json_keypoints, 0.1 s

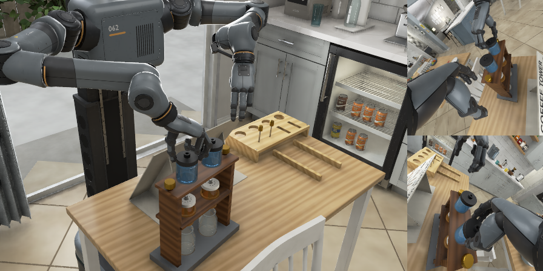R 577 -134 353, 0 0 -100, 42 91 0, 51, tips 16 12 124, 26 78 124, 6 80 124, -13 42 57. L 520 101 390, 0 0 -100, -75 66 0, 73, tips 17 -2 123, 28 -91 124, 6 -91 124, -13 -40 66. Base. Camera 1259 -703 937, -64 58 -51, 66 75 3
{"right": {"points": [576.2, -134.2, 473.1, 561.8, -166.4, 353.1, 591.3, -102.3, 353.1], "thumb": [15.9, 11.9, 123.5], "index": [26.4, 77.9, 124.4], "middle": [5.6, 80.0, 123.6], "ring": [-13.5, 42.1, 56.8]}, "left": {"points": [519.2, 100.8, 510.2, 484.9, 131.8, 390.2, 554.5, 70.5, 390.3], "thumb": [16.5, -2.0, 123.3], "index": [27.6, -91.0, 124.4], "middle": [5.6, -91.5, 124.3], "ring": [-13.1, -40.4, 66.3]}, "base": [0.0, 0.0, 0.000]}

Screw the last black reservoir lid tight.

{"right": {"points": [576.4, -134.1, 466.0, 560.9, -157.2, 346.0, 592.5, -111.5, 346.0], "thumb": [19.2, 44.7, 116.5], "index": [25.5, 62.2, 121.7], "middle": [5.6, 64.8, 120.1], "ring": [-13.3, 41.3, 57.3]}, "left": {"points": [521.0, 100.6, 509.5, 486.4, 131.7, 389.5, 556.2, 70.2, 389.5], "thumb": [16.4, -2.0, 123.3], "index": [27.6, -91.4, 124.4], "middle": [5.6, -92.0, 124.3], "ring": [-13.2, -40.4, 66.4]}, "base": [0.0, 0.1, 0.000]}
